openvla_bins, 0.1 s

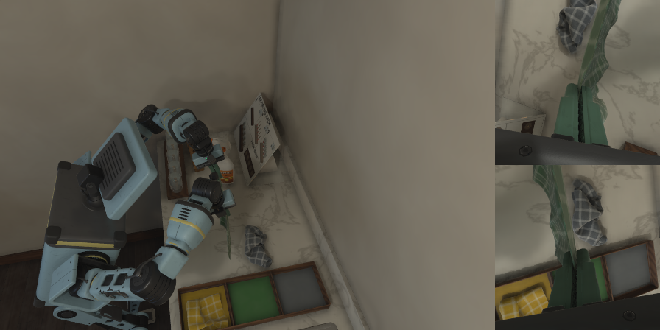R -77 172 1325, 24 46 86, 93 -37 -6, 2. L -114 41 1437, 33 75 57, -93 36 6, 2. Base. Camera 1396, 1 -70 -71

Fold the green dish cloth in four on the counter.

128 128 128 133 126 128 0 128 127 129 128 128 128 13 128 128 128
